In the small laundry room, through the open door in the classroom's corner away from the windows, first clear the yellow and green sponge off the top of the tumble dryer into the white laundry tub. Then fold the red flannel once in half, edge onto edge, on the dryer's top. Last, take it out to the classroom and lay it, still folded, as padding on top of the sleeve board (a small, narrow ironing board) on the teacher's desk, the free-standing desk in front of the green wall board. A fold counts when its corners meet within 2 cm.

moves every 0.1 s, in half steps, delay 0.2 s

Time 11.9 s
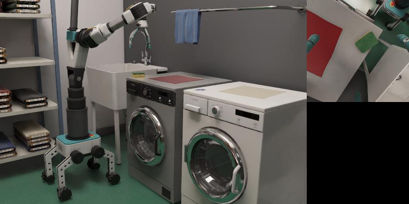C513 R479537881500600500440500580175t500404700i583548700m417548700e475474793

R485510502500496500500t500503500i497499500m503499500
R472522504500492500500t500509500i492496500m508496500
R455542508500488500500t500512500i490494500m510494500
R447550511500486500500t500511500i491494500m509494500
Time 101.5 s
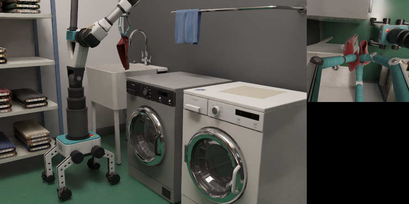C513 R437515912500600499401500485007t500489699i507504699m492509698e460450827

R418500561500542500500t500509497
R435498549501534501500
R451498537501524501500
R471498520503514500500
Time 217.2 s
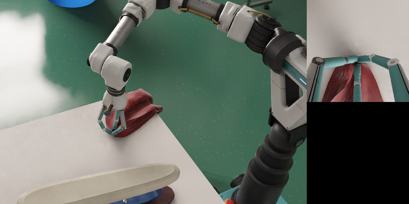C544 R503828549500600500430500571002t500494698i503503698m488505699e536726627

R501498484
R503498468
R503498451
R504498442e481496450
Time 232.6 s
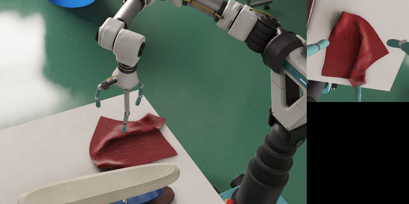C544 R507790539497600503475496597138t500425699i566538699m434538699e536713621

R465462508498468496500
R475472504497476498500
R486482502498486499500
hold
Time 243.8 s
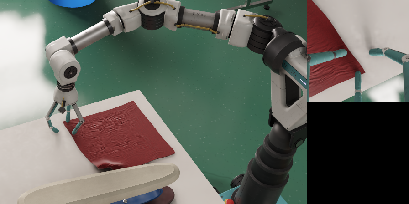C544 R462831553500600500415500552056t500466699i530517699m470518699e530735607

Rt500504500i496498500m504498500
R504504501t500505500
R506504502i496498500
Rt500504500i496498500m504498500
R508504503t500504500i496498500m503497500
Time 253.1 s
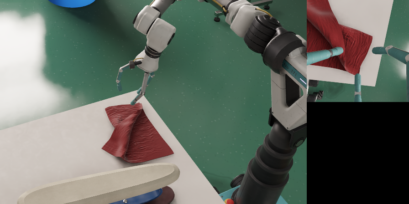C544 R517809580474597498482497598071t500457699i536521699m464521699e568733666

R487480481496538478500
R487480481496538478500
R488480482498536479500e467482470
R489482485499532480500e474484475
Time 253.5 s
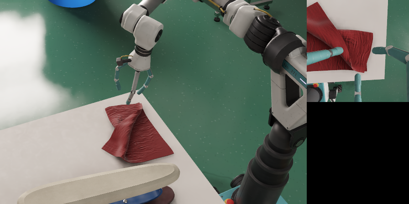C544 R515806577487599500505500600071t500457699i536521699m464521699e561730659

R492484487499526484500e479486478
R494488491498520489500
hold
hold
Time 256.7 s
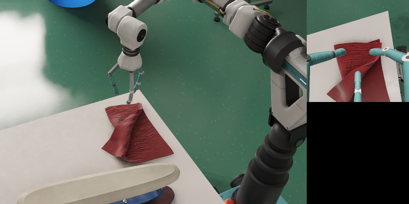C544 R513813584500600500595500469058t500464700i530518700m469518700e560731659

R503510509499550502500
R501510508499550502500
R503510509500550500500
R503510509502548501500
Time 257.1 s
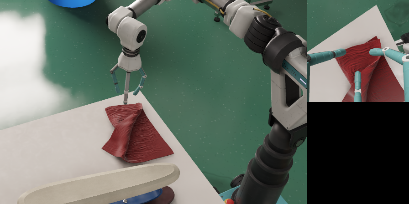C544 R513816586500600499582500443058t500464700i530518700m469518700e561732660

R500508510502548501500
R501508508500548500500
R503510509500548500500
R503510509500546500500
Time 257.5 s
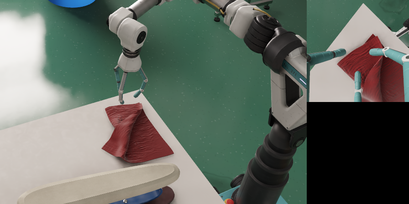C544 R513818588500600500562500422058t500464700i530518700m469518700e563732661

R503508509500544500500
R503506507500536500500
R502504504500526500500
R502502501500514500500
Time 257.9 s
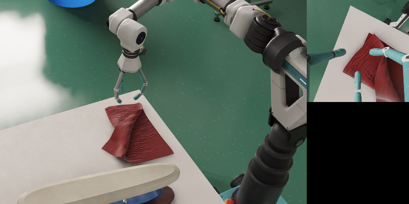C544 R513820589500600500539500408058t500464700i530518700m469518700e564733662

R503498500
hold
hold
R503508500
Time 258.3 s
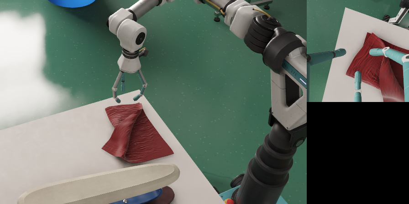C544 R513820590500600500530500405058t500464700i530518700m469518700e564733662

R503520500
R503530500
R503532500
R503532500
R503530500
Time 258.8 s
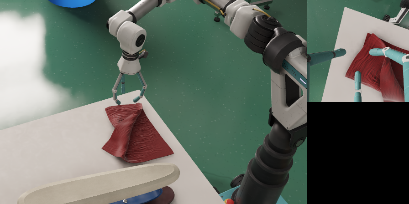C544 R513823590500600500531500405058t500464700i530518700m469518700e563734662

R503528500
R503526500
R503518500e494496498
hold
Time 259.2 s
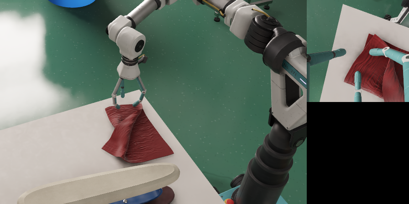C544 R513829590500600500531500405058t500464700i530518700m469518700e563734661

hold
hold
Rm500501500
hold
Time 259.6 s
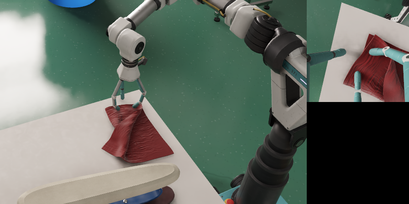C544 R513831590500600499531499405058t500464700i531517699m469517699e562734661

Rt500506499i495498500m505498500
R504506498t500512500i490495501m510495501
Rt500512500
R505506496t500512500i490495500m510494500
R504506498t500513500i489494500m511494500
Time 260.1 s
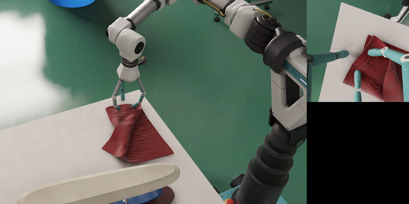C544 R513830589500600499531499405045t500474700i526514700m474515700e562734661

R504506498t500512500i489494500m511494500
R504506498t500505500i489495500m511495500
R504506498t500504499i495498499m505498499
R504506498t500511496i487494495m512494495
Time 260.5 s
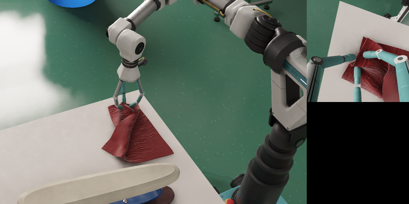C544 R514830589500600499531499405021t500489700i517509700m483509700e562733660

R504506498t500517493i480490492m519490492
R505504496t500516494i480490493m519490493
R505502496
R503502495
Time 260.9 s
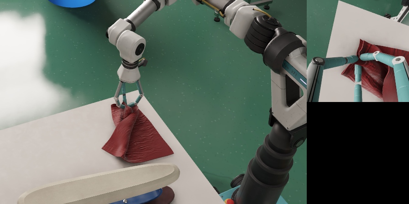C544 R514831588500600499531499405006t500495697i511506697m491506697e561733660

R503504495
R505504493
R505502493
R505502493
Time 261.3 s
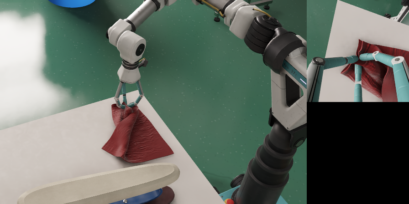C544 R514831588500600500531500405005t500495698i510505697m492506697e561733660

hold
hold
hold
hold
hold
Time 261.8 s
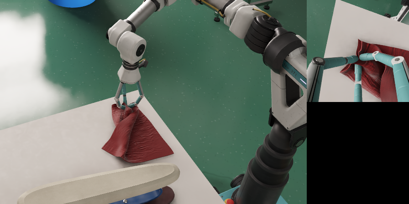C544 R514831587500600500531500405005t500495698i510505697m492506697e560733659

R506486492t500511496i486493495m512492495
R507468486t500510497i488494496m510494497
R509446477t500508497i489495496m508494497
R512428472500498500500i490495496m508494497
R512420465500494500500t500507498i490495497m507495497
R513416460500490500500i491496497
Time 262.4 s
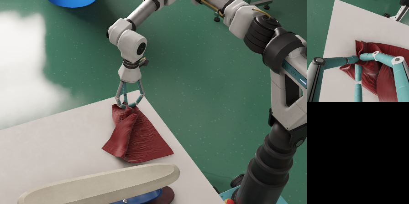C544 R515827585500600500531500405006t500495698i511505698m492506697e560733659

R515410454500486500500m506495498
R515402450500484500500
R517396444500480500500i491495497e472468471
R517396441500476500500e470464467
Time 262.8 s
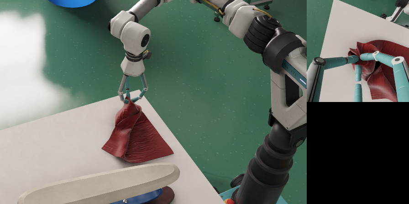C544 R516813579500600500535500406006t500495698i511506698m491506698e558730657

R515396440500474500500e471458461
R514396441500472500500
R510394444500472500500
R506392446500470500500t500506498
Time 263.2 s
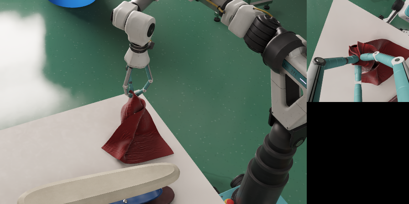C544 R519796569500600499547500412006t500495698i511506698m491506698e553724652

R499392446500468500500
R495392448500464500500
R491392450500462500500e478450448
R487390452500462500500
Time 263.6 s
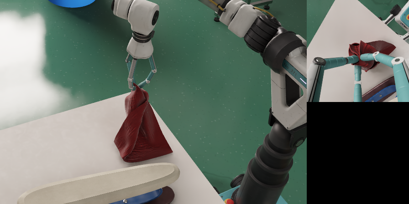C544 R519778560500600499562500421006t500495698i510507698m490506698e548717644

R488392455500464500500
R488398458500466500500
R491416464500470500500
R492438473502478501500
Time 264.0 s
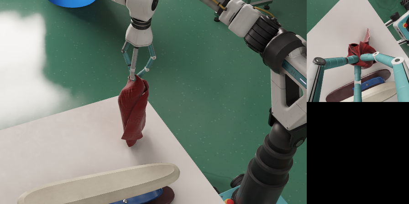C544 R517760552500600499578500437006t500495698i510507698m490505698e544708634

R496462485
R500480493500494500500
hold
hold
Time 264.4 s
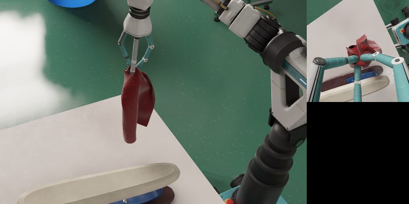C544 R515748547500600500586500449006t500495698i510507698m490505698e542703627

hold
hold
hold
hold
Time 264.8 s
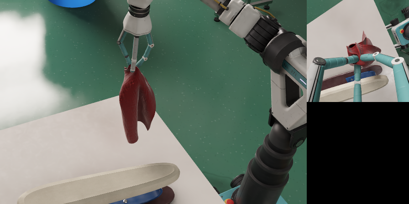C544 R515748547501600500586499450006t500495698i510507698m490505698e542702627

hold
hold
hold
hold
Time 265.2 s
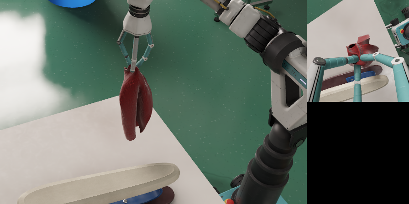C544 R515748547501600500586499450006t500495698i510507698m490505698e542702627

hold
hold
hold
hold
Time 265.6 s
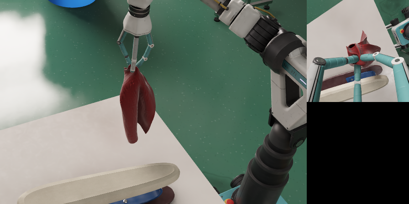C544 R515748547501600500586499450006t500495698i510507698m490505698e542702627

hold
hold
hold
hold
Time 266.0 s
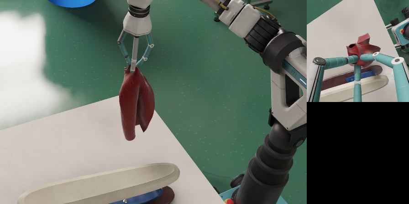C544 R515748547501600500586499450006t500495698i510507698m490505698e542702627

hold
hold
hold
hold
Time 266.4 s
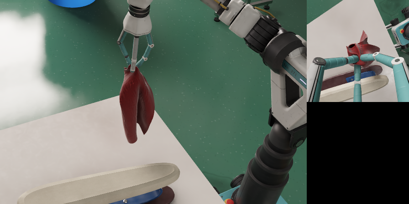C544 R515748547501600500586499450006t500495698i510507698m490505698e542702627

hold
hold
hold
hold
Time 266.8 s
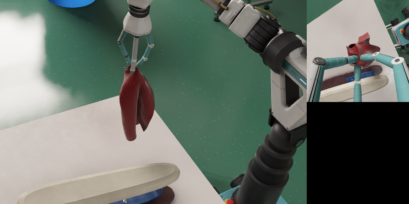C544 R515748547501600500586499450006t500495698i510507698m490505698e542702627

hold
hold
hold
hold
